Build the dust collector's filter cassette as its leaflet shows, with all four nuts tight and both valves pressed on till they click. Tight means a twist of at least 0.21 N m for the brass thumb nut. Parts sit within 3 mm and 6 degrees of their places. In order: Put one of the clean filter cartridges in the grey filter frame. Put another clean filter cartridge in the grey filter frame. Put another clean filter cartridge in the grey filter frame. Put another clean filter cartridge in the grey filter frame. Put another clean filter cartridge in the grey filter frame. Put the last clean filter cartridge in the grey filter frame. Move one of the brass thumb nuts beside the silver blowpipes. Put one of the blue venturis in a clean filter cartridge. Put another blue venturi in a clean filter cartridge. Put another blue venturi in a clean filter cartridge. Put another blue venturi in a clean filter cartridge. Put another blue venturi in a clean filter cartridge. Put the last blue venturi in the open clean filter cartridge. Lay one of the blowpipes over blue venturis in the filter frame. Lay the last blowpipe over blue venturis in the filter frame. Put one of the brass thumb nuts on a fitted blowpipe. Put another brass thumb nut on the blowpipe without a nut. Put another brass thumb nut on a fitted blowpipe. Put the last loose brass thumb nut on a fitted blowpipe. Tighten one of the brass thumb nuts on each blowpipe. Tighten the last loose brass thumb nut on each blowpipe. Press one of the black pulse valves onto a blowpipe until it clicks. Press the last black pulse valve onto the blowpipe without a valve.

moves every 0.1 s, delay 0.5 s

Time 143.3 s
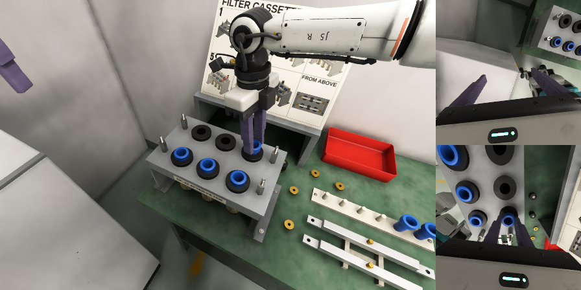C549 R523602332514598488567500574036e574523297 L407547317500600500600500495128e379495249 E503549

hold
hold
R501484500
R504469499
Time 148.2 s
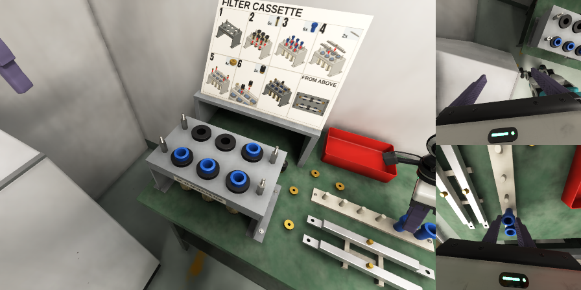C549 R629637296524595478568500574036e633538248 L407547317500600500600500495128e379495249 E503549

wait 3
R500488500
R499473500501499500500
R496463501501497500500
R491460503499494500500
R479461508499490500500
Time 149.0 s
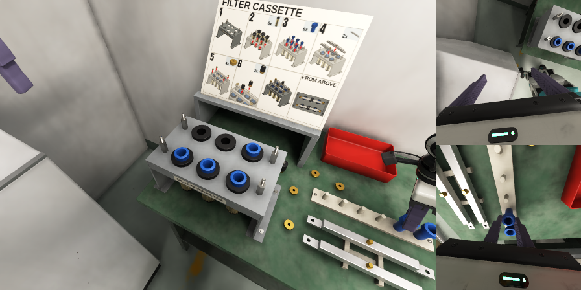C549 R629637296524594478568500573035e633538249 L407547317500600500600500495128e379495250 E503549

R467464513499487500500
R460468515499487500500e491485522
R457472516499487500500
R456475517500486500500
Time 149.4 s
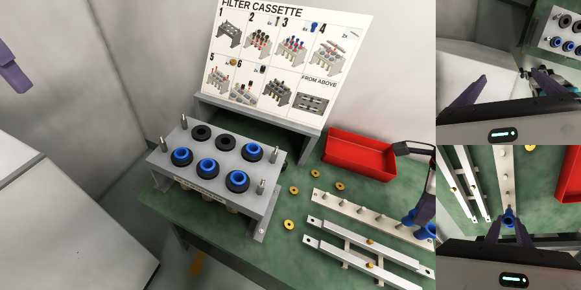C549 R628625297525595480565499576035e634536244 L407547317500600500600500495128e379495250 E503549

R454477517500486500500
R453478517500486501500
R453479517500486501500e477484531
R453480518500487501500e474483531
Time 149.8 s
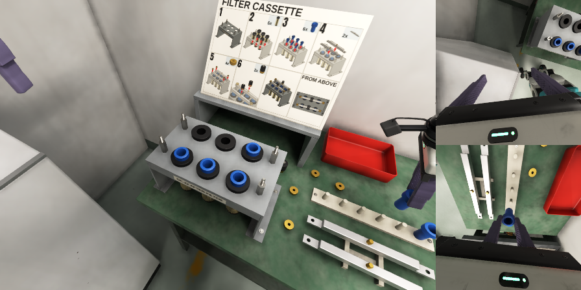C549 R613610302528595484550500587035e632531249 L407547317500600500600500495128e379495250 E503549

R453480518500487500500e471486531
R453481518500486500500e470486528
R452481518500486501500
R452481518500486501500
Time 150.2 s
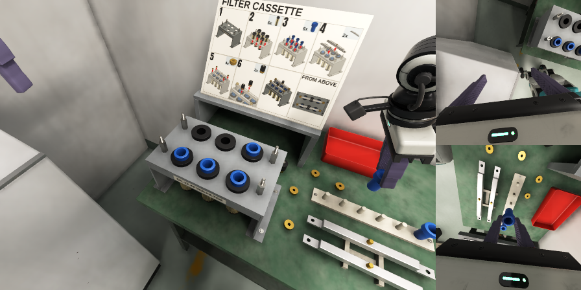C549 R593599310531595490530500595035e625525262 L407547317500600500600500495128e379495249 E503549

R452482518500486501500
R451483518500486500500
R451483518501486500500
R451484518501486501500
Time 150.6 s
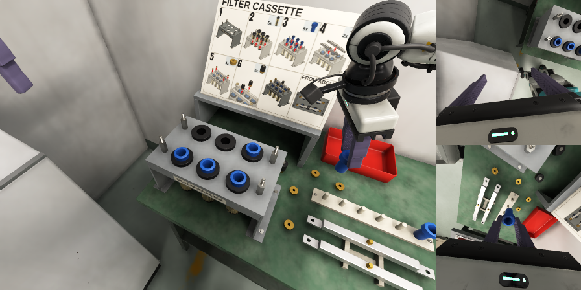C549 R572591318533594497510500600035e613518275 L407547317500600500600500495128e379495249 E503549

R451485518501486501500e458491513
R450487519500486500500
R450489519501486500500
R449493519501486501500
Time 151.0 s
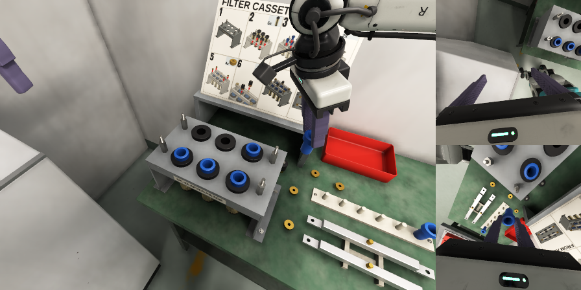C549 R551583325532595503489501599035e596513286 L407547317500600500600500495128e379495249 E503549

R450498519501486501500
R458509516501487500500
R468519512501489500500
R482521507501493501500
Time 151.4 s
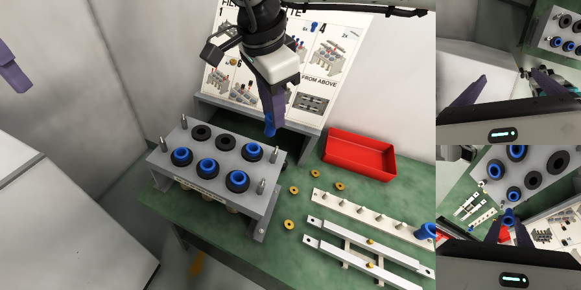C549 R529576334531595509468501595035e577510292 L407547317500600500600500495128e379495250 E503549

R494518503501497501500
R500516501500499501500
R501513500
R500507500
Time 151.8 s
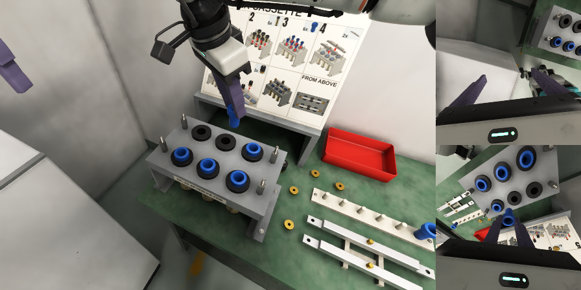C549 R509578341528595516450501587035e558512295 L407547317500600500600500495128e379495249 E503549

hold
hold
hold
hold
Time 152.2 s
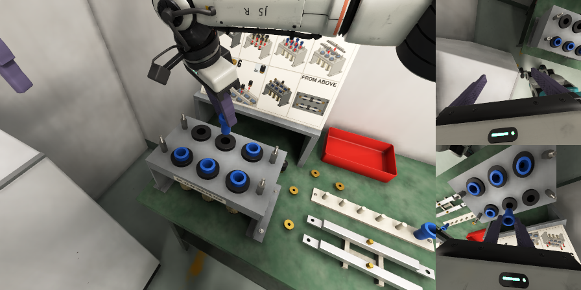C549 R506586342527595517446500584035e554517296 L407547317500600500600500495128e379495249 E503549

R501512501
R501523501
R501525501
R500522500
R500524500
R499525499500500500514
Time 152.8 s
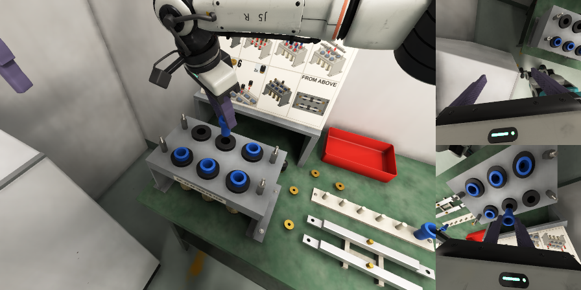C549 R506587342527595517446500584035e555517296 L407547317500600500600500495128e379495249 E503549

R500517500
R500508500
hold
hold
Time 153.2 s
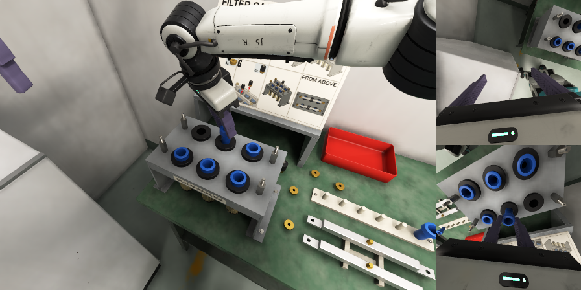C549 R506596342527595517446500584035e555522298 L407547317500600500600500495128e379495249 E503549

hold
hold
hold
hold
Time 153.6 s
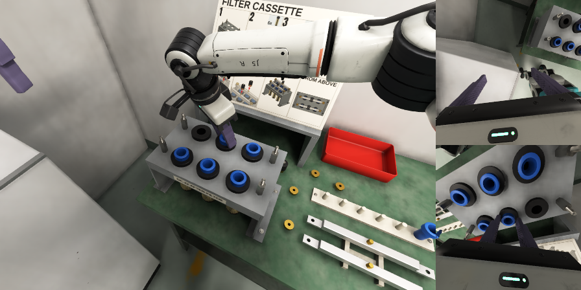C549 R506604342527595517446500584049e554526298 L407547317500600500600500495128e379495249 E503549

R500485500
R503470499499499501500
R515465494498497503500
R528470489496496505507
R540480486495495506500
R547490483495495506500
R550497481495495506500e562498483
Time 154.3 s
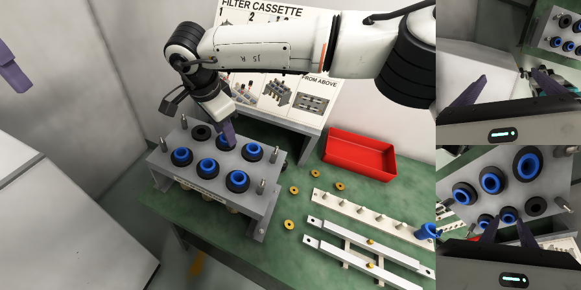C549 R506600342526595517446500584049e555525298 L407547317500600500600500495128e379495249 E503549

R550502481495495506500e559502479
R550506481494495506500e555507476
R550508481494495505500
R550509481494495505500
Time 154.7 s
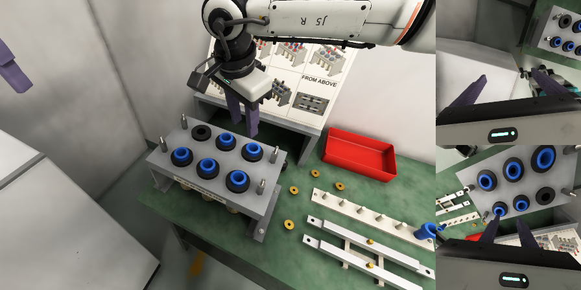C549 R519589337518597514440500580049e571518296 L407547317500600500600500495128e379495249 E503549

R549510480494495505500
R549511481494495505500
R549512481493495505500
R549512481493495505500
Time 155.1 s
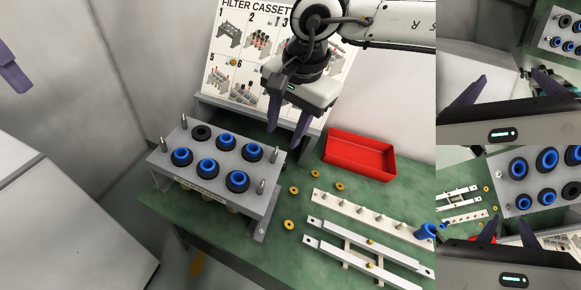C549 R541590329508599508434499575056e598519287 L407547317500600500600500495128e379495249 E503549

R549512481494495504500
R549512481494495504500
R549513481494495504500e516506469
R549514481494495504500
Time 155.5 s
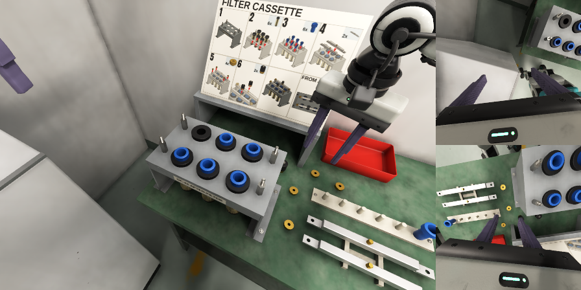C549 R563594321499600500428499570056e618525272 L407547317500600500600500495128e379495249 E503549

R548513482494495504500
R548514481493495504500
R549515481493494504500
R549516481493494504500
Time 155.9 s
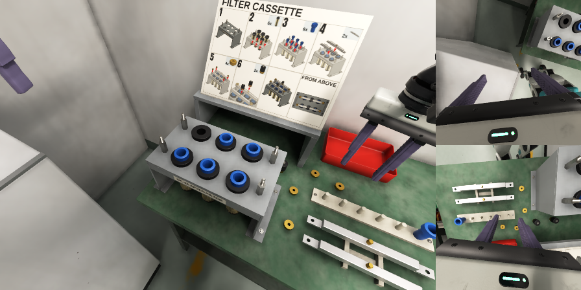C549 R584599312491599491423499564056e629532257 L407547317500600500600500495128e379495249 E503549

R548517482494495503500
R547519482494495503500
R546521482493494503500
R542525484493494503500
